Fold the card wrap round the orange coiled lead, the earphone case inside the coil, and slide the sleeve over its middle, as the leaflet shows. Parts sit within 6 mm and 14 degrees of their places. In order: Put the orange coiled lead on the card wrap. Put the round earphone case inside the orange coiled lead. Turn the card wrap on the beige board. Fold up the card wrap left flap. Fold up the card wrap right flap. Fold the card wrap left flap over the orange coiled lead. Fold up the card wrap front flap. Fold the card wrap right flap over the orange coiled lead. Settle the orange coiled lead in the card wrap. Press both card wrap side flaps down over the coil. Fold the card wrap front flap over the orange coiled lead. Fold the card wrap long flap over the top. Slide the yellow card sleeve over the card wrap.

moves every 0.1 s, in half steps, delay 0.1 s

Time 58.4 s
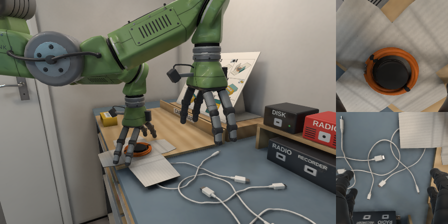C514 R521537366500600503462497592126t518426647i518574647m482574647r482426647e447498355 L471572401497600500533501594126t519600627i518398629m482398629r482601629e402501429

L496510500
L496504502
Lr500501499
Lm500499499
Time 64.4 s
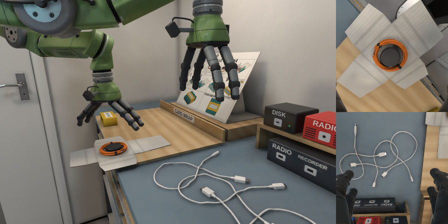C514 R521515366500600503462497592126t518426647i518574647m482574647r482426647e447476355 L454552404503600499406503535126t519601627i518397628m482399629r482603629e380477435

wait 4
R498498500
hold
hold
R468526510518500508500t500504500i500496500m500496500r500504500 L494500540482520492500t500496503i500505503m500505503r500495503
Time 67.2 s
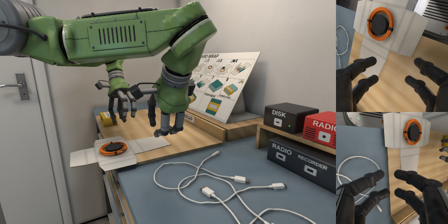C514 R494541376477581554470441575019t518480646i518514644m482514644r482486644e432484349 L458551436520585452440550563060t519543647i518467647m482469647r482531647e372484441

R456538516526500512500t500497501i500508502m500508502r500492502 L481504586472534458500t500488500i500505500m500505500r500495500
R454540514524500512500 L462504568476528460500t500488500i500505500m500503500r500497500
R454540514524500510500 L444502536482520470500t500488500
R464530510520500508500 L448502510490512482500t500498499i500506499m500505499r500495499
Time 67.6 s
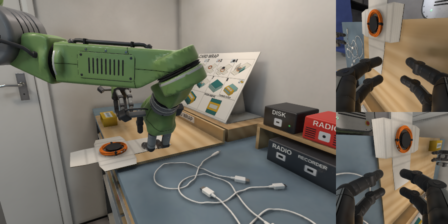C514 R486549380471568567475427563028t518478646i518522646m482522646r482479646e429488348 L453551451529567432471574561037t519529647i518476647m482477647r482523646e378488448

R482514504 L470500498t500496498i500510497m500510497r500490497
Lt500499500i500501500m500501500r500499500
R500500500500500500500 L500500498t500495500i500502500m500502500r500498500
Lt500493499i500505499m500505499r500495499
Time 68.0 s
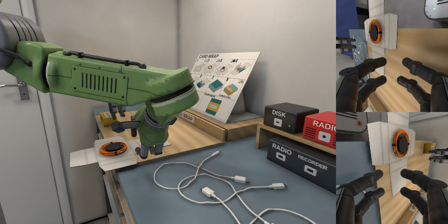C514 R482552381469562572477422558029t518478646i518523646m482523646r482478646e428490347 L447551452530564429477577559026t519524646i518482645m482482645r482518645e376488447

Lt500501501i500496501m500496501r500503501 B496499500
Lt500501501r500506501 B484496501
Lt500502501 B468493501
B455490501
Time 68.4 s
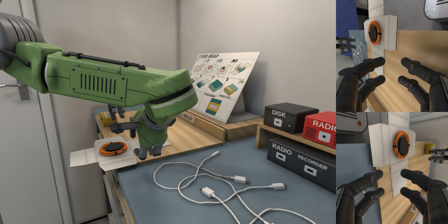C514 R481553380468562572477422558029t518478646i518523646m482523646r482478646e426490346 L445551451529564429476577559027t519523647i518479646m482479646r482521646e374488445

B449488501
B450487502
B459490502
B475494501
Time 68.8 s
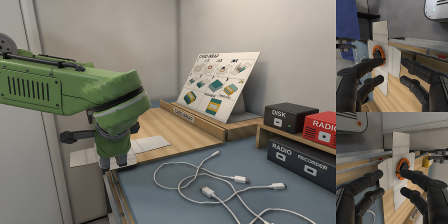C514 R461551365469562572476422557029t518478646i518523646m482523646r482478646e410490334 L425550436530564429477577560028t519522647i518478647m482478647r482523646e357488433

hold
hold
R510504510
hold
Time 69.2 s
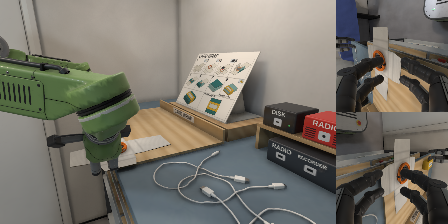C514 R460552364468562572477422558029t518478646i518523646m482523646r482478646e406490330 L424551435530564429476577559028t519522647i518478647m482478647r482523646e353488430

hold
hold
hold
hold
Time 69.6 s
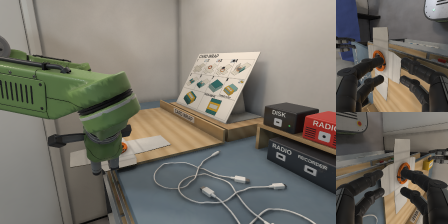C514 R459552364469562572476422558029t518478646i518523646m482523646r482478646e405490330 L423550434530564429476577559028t519522647i518478647m482478647r482523646e352488429

hold
hold
R494532504504500502500 L502534494496500498500
R486564504508500504500 L498564482492500496500
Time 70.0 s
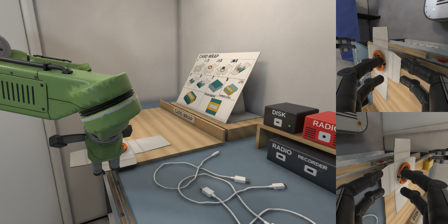C514 R460552364469562572476422557029t518478646i518523646m482523646r482478646e405490330 L424551435530564429476577559028t519522647i518478647m482478647r482523646e353488430

R482580506510500504500 L498578476490500494500
R484572512510500504500 L502572474490500494500
R482552524 L510550470
R480528536502502500500 L516528462
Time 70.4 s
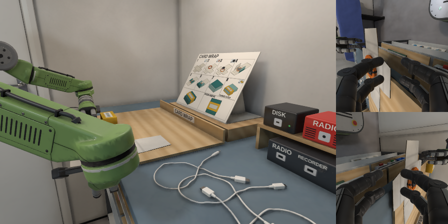C514 R457568366466555576480417551029t518478646i518523646m482523646r482478646e410496329 L425566430531557424479582553028t519522647i518478647m482478647r482523646e356494432

R476510542 L518510460500498500500
R478502540 L512504460
R486498526 L506500474
hold
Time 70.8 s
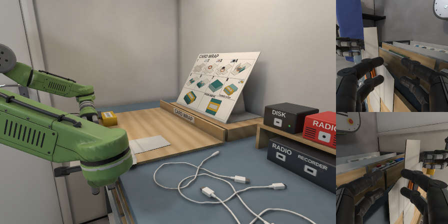C514 R453570375466555576480417551029t518478646i518523646m482523646r482478646e406498331 L428569422532557424479582553028t519522647i518478647m482478647r482523646e356496431

hold
hold
hold
hold
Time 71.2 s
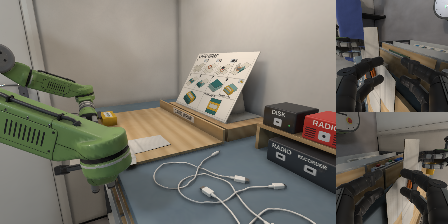C514 R453570375467555576480417551029t518478646i518523646m482523646r482478646e405498332 L429569421532557424479582553028t519522647i518478647m482478647r482523646e355496430

R496498498
R496498496
hold
hold
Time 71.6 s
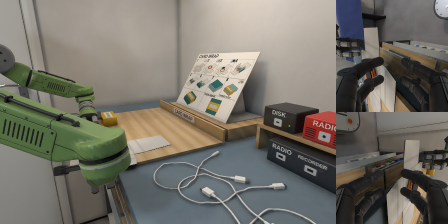C514 R452570375467555577480417551029t518478646i518523646m482523646r482478646e405498332 L428569421532557424479582553028t519522647i518478647m482478647r482523646e355496430

hold
Rt500505500i500495500m500495500r500504500 Lt500495500i500505500m500505500r500496500
hold
Rt500505500r500504500 Lt500495500i500505500m500505500r500496500
Rt500505500i500495500m500495500r500504500 Lt500495500i500505500m500505500r500496500
Rt500505500m500495500r500504500 Lt500495500i500505500m500505500r500496500
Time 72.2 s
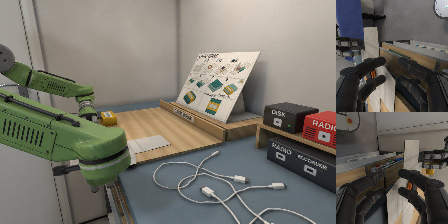C514 R452570375467555576480417551020t518483646i518518646m482518646r482481646e405498332 L429569421532557424479582553019t519517647i518482647m482482647r482519646e355496430

Rt500505500i500495500m500495500r500504500 Lt500495500i500505500m500505500r500496500
Rt500505500i500495500m500495500r500504500 Lt500495500i500505500m500505500r500496500
Rt500505500i500495500m500495500r500504500 Lt500495500i500505500m500505500r500496500
Rt500505500i500495500m500495500r500504500 Lt500495500i500505500m500505500r500496500
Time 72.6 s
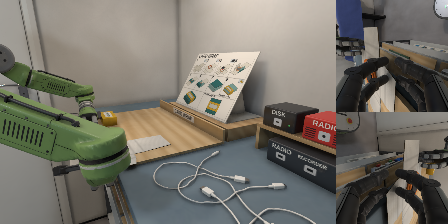C514 R452570375467555576480417551008t518489646i518513647m482513647r482486646e405498332 L429569421532557424479582553007t519511647i518488647m482488647r482515646e355496430

Rt500505500i500495500m500495500r500504500 Lt500495500i500505500m500500499r500496500
Ri500495500m500495500r500505500 Li500505500m500499499r500496500
Rt500501500i500497500m500499500r500501500 Lr500495500
Rt500504498i500494497m500493497r500507497 Lr500495500
